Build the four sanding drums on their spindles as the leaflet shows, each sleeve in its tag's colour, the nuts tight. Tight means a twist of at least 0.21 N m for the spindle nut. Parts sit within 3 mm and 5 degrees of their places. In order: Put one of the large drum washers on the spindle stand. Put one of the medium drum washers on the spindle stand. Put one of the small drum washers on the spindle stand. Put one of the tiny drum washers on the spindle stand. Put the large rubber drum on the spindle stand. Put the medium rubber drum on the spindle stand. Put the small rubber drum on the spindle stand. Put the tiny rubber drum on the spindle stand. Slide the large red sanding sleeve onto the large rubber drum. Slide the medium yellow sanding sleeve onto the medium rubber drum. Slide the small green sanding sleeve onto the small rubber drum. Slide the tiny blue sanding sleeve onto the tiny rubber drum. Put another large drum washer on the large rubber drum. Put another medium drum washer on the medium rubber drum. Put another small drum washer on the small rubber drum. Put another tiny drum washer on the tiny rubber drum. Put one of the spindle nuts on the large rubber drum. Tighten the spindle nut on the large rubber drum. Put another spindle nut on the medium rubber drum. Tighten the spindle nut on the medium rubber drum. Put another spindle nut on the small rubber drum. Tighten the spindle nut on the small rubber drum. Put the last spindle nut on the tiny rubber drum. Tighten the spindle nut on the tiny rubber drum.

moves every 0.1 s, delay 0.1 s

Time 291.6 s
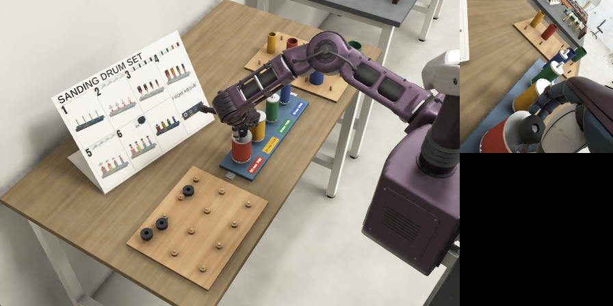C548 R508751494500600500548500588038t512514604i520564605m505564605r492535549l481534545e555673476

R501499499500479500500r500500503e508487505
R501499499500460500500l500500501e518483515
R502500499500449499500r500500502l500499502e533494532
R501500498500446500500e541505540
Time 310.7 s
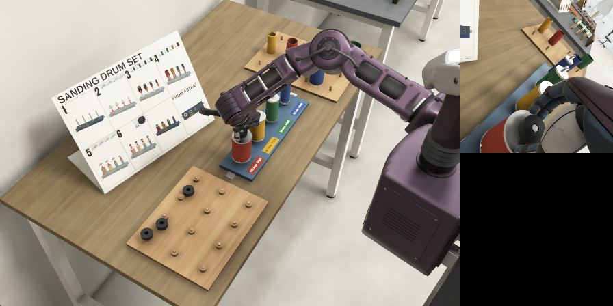C548 R508752494500600500539500592039t512513605i519564605m505565606r491533552l482534547e557674478

R501499499500453500500r500500502l501499502e526489523
R501499498500448500500e536499533
R501499498500448500500l500500501e542510537
R500500499500448500500e546515536
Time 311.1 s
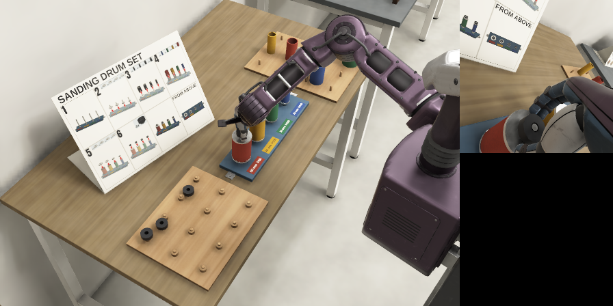C548 R508752494500600500477500597039t513514605i519564605m505565606r492533555l482533549e566670486

R500500499499448501500e547519532
R500499499500448501500
R500499499500449501500e534509517
R500499499500451500500e525505511
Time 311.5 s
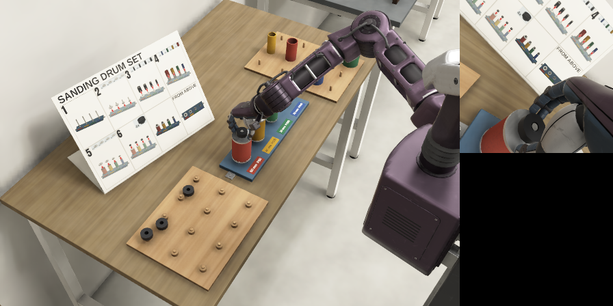C548 R508752494500600500418500557039t513514605i519564605m505565606r492533555l482533550e583676498

R500500499499455500500
R500499500500463500500
R498498500500468501500e507511504
R498499499500470501500e512533508
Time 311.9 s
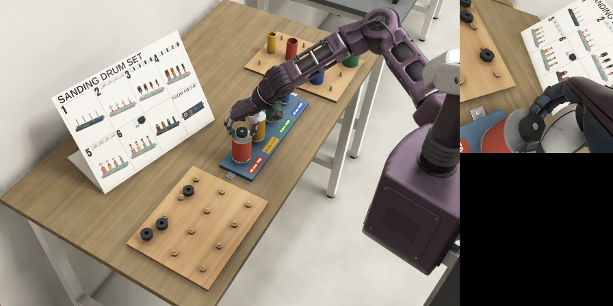C548 R508752494501600501400501502039t513514605i519564605m505565606r492533555l482533550e589675500

R500500500500465500500
R501500500500460500500
R500499499500455500500e489539495
R500500498500451500500
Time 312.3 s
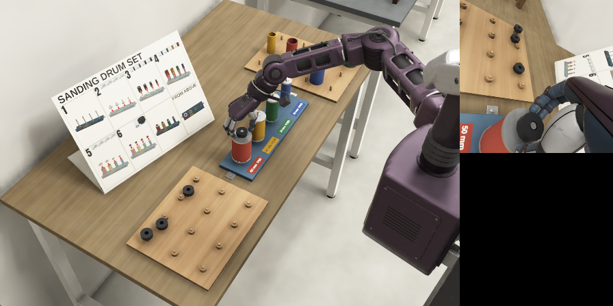C548 R508752494500600500411500454039t513514605i519564605m505565606r492533555l482533550e591689502

R500500498500458501500
R499499497500478501500
R500499498500493500500
hold
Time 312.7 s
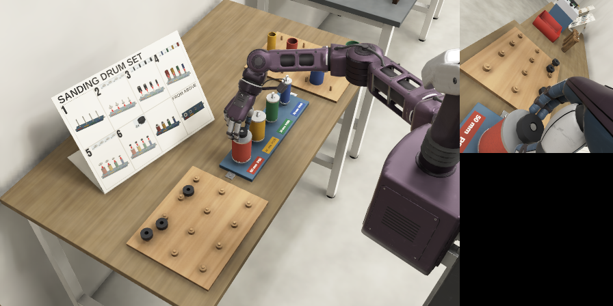C548 R508752494500600499441499419039t513514605i519564605m505565606r492533555l482533550e583698499

hold
Rt500505500i500496501m500494500
hold
Rt500505500i500495500m500494500
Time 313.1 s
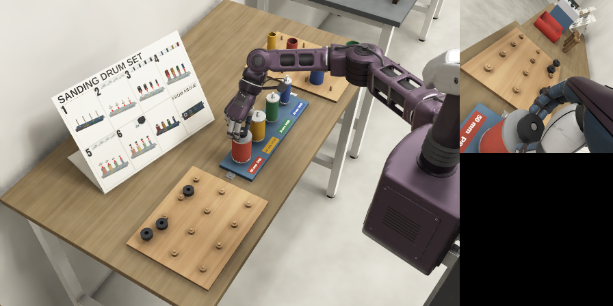C548 R508752494500600499441499419035t513516605i519563606m505562606r492533555l482533550e582698498

Rt500505500i500494500m500495500
Rt500502500
Rt500507498i500496499m500496498r500501500l500500499
Rt501515496i499493498m500493497r500501498l500500498
Rt502521494i499490497m499490496r500500497
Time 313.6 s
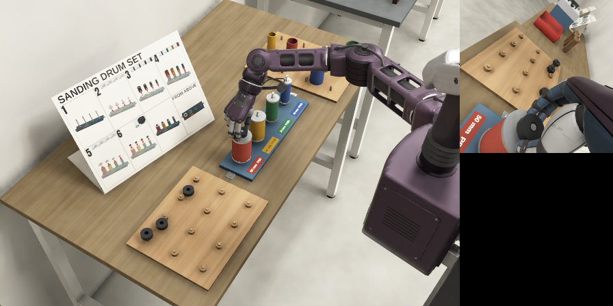C548 R508752494500600500441500419027t513519604i520558606m505558605r492534555l482533550e582698498

R500499499501503500500r500500498l501500498
R500499499501520500500t502521494i499489497m500489496r500500498l501501498e518493508
R500499499501538500500r500500498
R501499499500546500500i498489497m500491497r500500498l500500498e529479512
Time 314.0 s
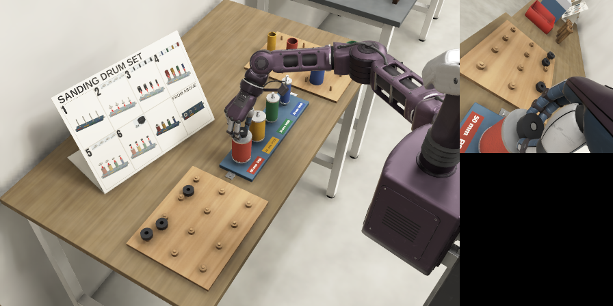C548 R508752494500600501428501431024t513520604i520558605m505557605r492534552l482534547e585697500

R500500499500545500500e518469508
R500500498500541501500r500500498l500500498
R500499498500537501500e498464498
R500500498499534500500
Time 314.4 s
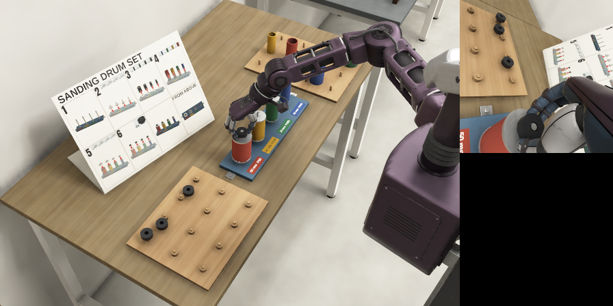C548 R508752494500600501402501478024t513520604i520557605m505557605r492534550l482534545e592686503

R500500498499536500500r500501498l500501498
R500500498500541500500
R500500499500547500500e486507496
R500499499500551500500
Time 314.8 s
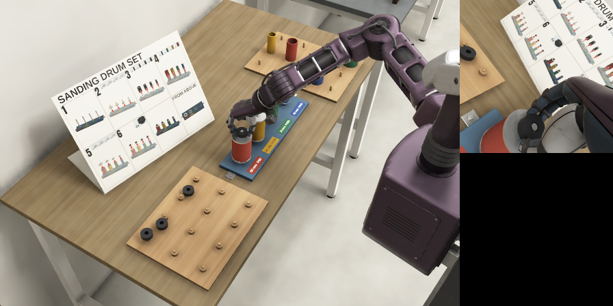C548 R508752494500600500407500536024t512520604i520557605m505557605r492535548l482535543e590680502

R499499499500552500500e472504489
R499500498500553500500r500501499e462497482
R500500498500553499500e455480473
R500500498501553499500e451475465
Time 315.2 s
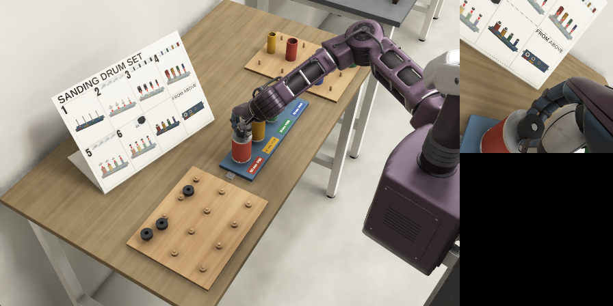C548 R508752494499600499453500588024t511520604i520557605m505557605r492535547l482535543e580681497

R500500499501554499500e452480461
R500499499501554499500e458491462
R500499499500547499500t505521494r499501500e465496465
R499499499500529499500
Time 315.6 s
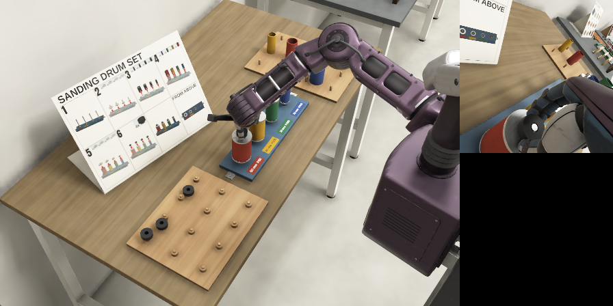C548 R508752494499600500523500597024t511520604i520557605m505557605r492535547l482535543e562674483

hold
hold
Rt505518495i499491498m500491497
Rt502509498i499496499m500496499
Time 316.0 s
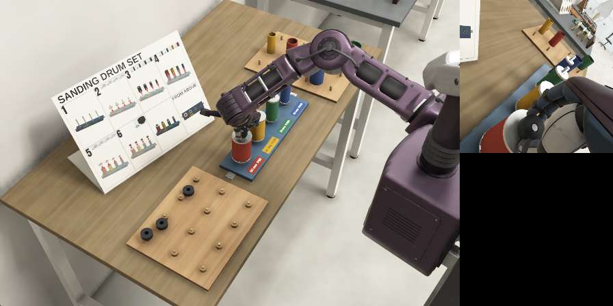C548 R508752494500600501539499592025t511520604i520557605m505557605r491536547l482535543e557673478

Rt500499500i500501500m500501500
Rt500498500i500503500m500503500
R500500498t500496500i500505500m500505500
Rt501495500i500507500m500507500r500500501l500499502
Rt502496500i500505500r500500503l500498505
Rt502498500m501503500r500499503l500499504
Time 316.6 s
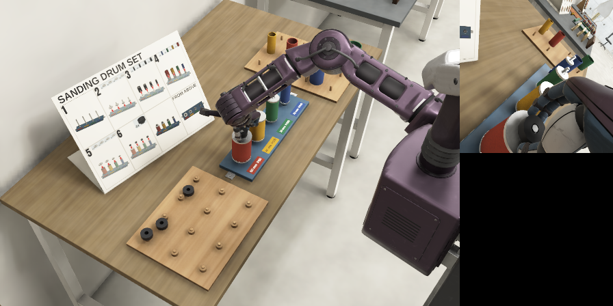C548 R508752494500600501539499592032t510516604i520561605m505561606r491536547l482535543e557674478

Rr500498506
R500499498500486500500l501500501
R500499499500466500500t500501500r500500503l501500501
R501499499500453500500r500500502l501500501e528488524
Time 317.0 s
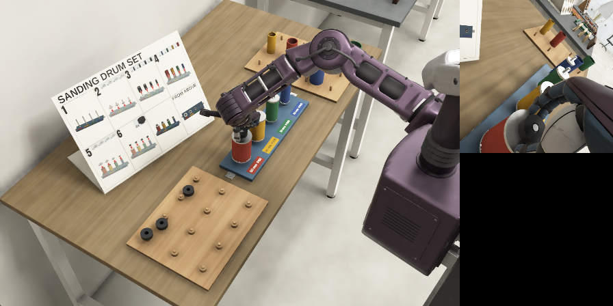C548 R508752494500600500533500594039t512513604i520564605m505565606r491534553l481533547e557673479

R502500499499448500500l500500501e536498532
R501500498499448501500l500500501e543511537
R500499499500448501500l500500501e546517536
R500499499500449501500l500500501e544518530
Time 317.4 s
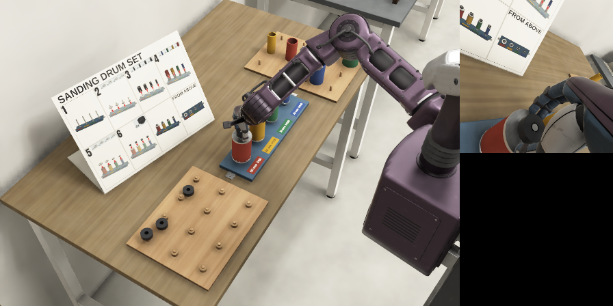C548 R508752494501600500474500597038t512514604i520564605m506565606r491534555l482533548e571672490

R500499499500449500500
R500500499500449500500l501500501e535510517
R500499498500450500500
R500500499499455500500
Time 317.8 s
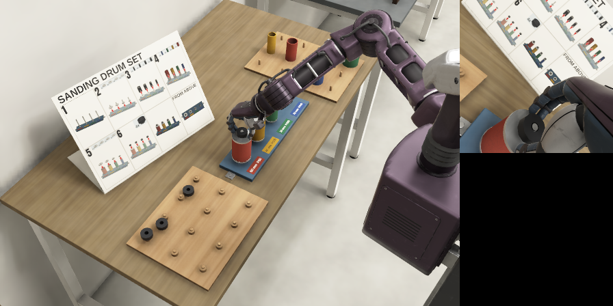C548 R508752493501600500412501548038t512514604i520564605m506565606r491534555l482533549e586676499

R500499500499463501500e507498502
R498498500500468501500e509514505
R499499500500468501500e511535508
R500500500500464500500
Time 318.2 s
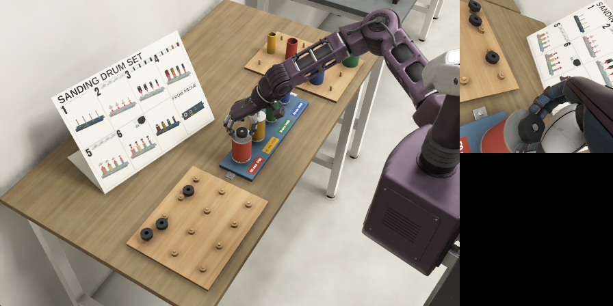C548 R508752493501600500400501494038t512514604i520564605m506565606r491534555l482533550e590678501

R501500500500459500500
R500499498500454500500e485538494
R499500497500451501500
R500500497500464501500
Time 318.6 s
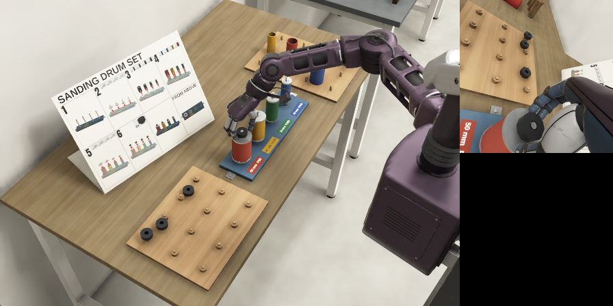C548 R508752494501600500418501443038t512514604i520564605m506565606r491534555l482533550e589693502

R500499498500483501500
hold
hold
hold
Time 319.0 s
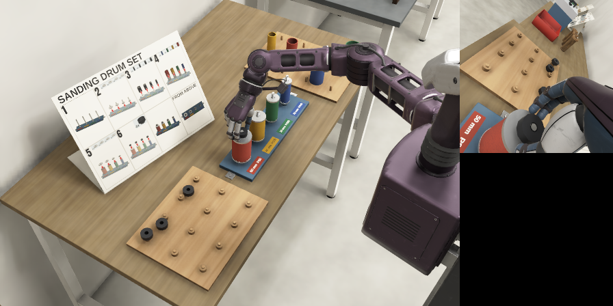C548 R508752494499600500440499420038t512514604i520564605m506565606r491534555l482533550e583698499

hold
Rt500504500i500496500m500496500
Rt500508500i500492500m500492500
Rt501512498i499494499m500494498r500500499l500500499
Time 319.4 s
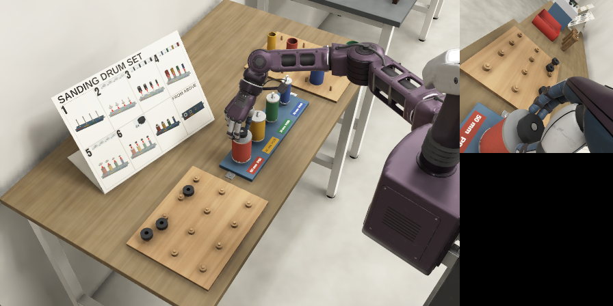C548 R508752494499600500440500420037t512515604i520564605m506564606r491534555l482533550e583698499

Rt500504500i500494500m500494500r500500501l500499500
Ri500497499m500498499
Rt502515496i499491498m499491498r500500499l500500499
Rt503528490i498486496m499486495r500500497l501500498
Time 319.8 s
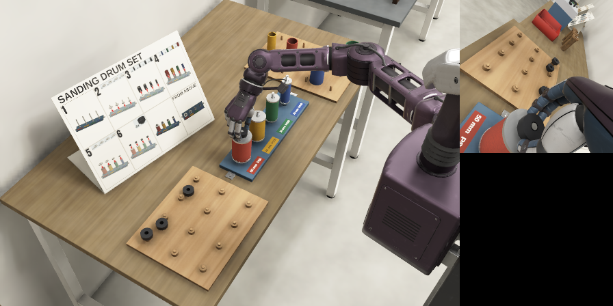C548 R508752494499600500440500420027t512519605i520559606m506559606r491534556l482532550e583698499

Rt504534486i498484495m499485494
R500499498500501500500t504532487i498484495r500500498l501501498
R500500499500518499500t505532486i498482494m500484493r500500498l501500498
R500500499501540499500r500500498e528484512
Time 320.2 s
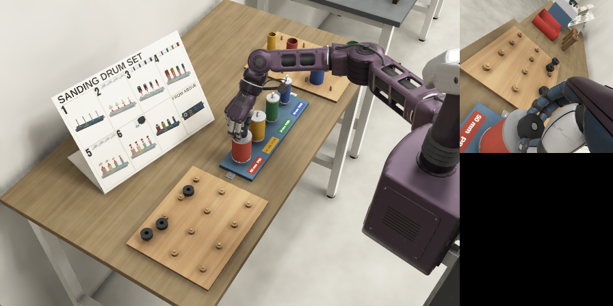C548 R508752494499600500440500420024t512521604i520558605m505557605r491534553l482533548e583698499

R500500499501548500500r500500498l500500498e528474512
R500500498500542501500
R500500498500537501500r500500498l500500498e507468502
R500500498500535500500e497462497
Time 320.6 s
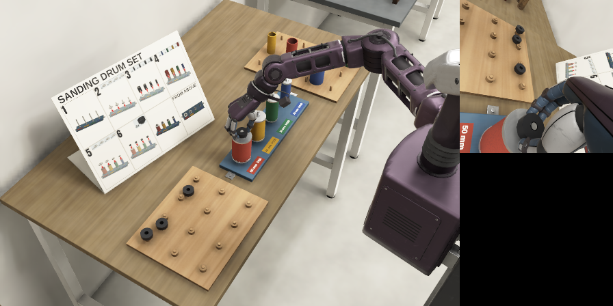C548 R508752494500600501406500465024t512521604i521557605m506557605r492534551l482533545e592690503

R500500498499534500500
R500500498499533500500t505533486r500501498l500501499
R500500498499534500500e495498498
R500500498500543500500
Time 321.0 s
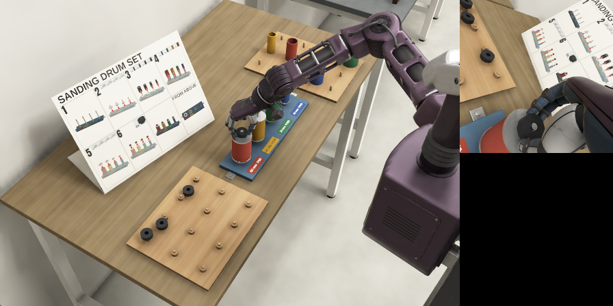C548 R508752494500600500401500511024t511521604i521557605m506557605r492534549l482533544e591679501

R499500498500552500500e481508494
R499500499501559500500
R499500498500560500500e459501481
R499500498500560499500t508533486r500501499l500501499e452487472
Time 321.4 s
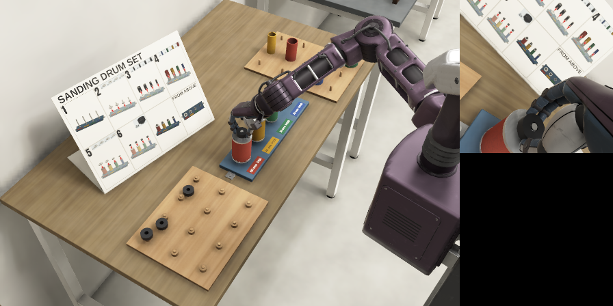C548 R508752494499600500429500570024t510521604i521557605m506557605r492535548l482534543e584681499

R500500499500560499500e447477462
R500500499501561498500e448478455
R499499499501558499500e456489457
R499499499500539500500
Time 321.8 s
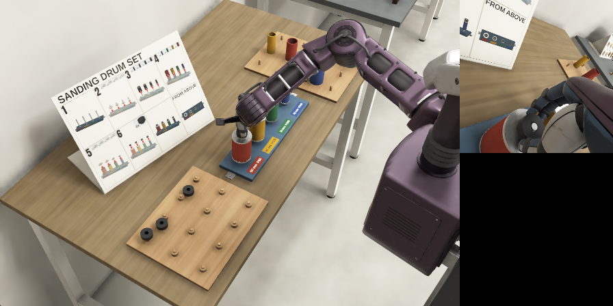C548 R508752494500600500504500600024t511521604i521557605m506557605r492535547l482535542e564674486

R499499499500518500500e489501488
hold
Rt510533486r500501500
hold
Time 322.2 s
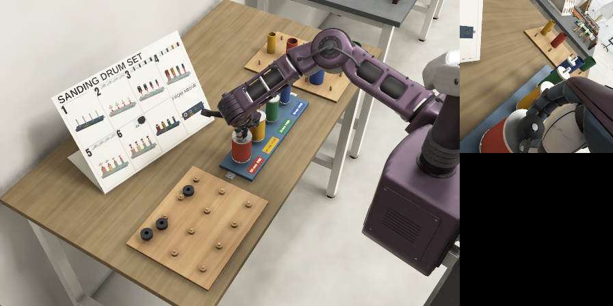C548 R508752494499600501537500593024t510521604i521556605m506557605r492535547l482535542e557673479

Rt506520494i498491497m499491497
Rt500502500i500499500m500499500r500499500
Rt500498500i500502500m500502500r500499500
Rt500497500i500504500m500504500
Rt501493500i500508500m500508500r500500501l500500501
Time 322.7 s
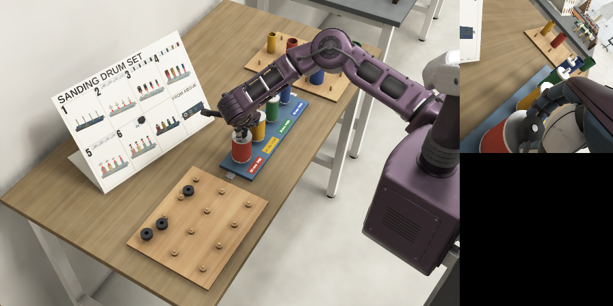C548 R508752494499600501537500593028t509518604i521558605m506559605r492535547l482535542e557673479

Rt503494500r500499503l500498504
Rt503496500i500504500m500503500l500499503
Rt502500500r500499506l501499505
R500500498500491500500
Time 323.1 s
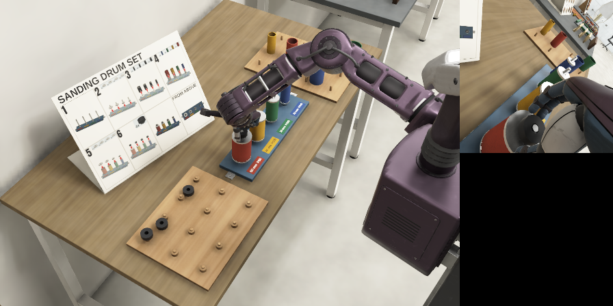C548 R508752494500600500538500593040t512512604i521565605m506565605r492534550l482533545e557674479

R500500498500471500500t501502500l501499503
R501499499500455500500r500500502
R502499499500448500500l500500501e535497531
R501499499500447500500l500500501e543509537
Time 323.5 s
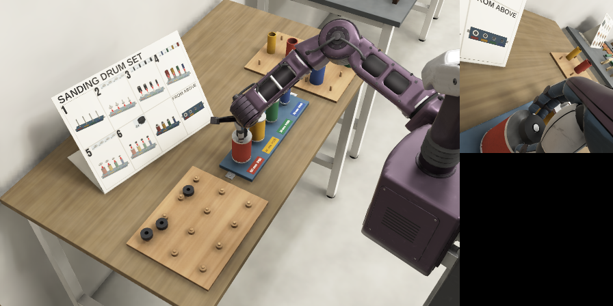C548 R508752494500600500495500600038t512514604i520565605m506565605r492534555l482533549e562670483

R500500499500447500500e546520537
R500499499500447500500
R500499499500447500500e542513524
R500499499500456501500
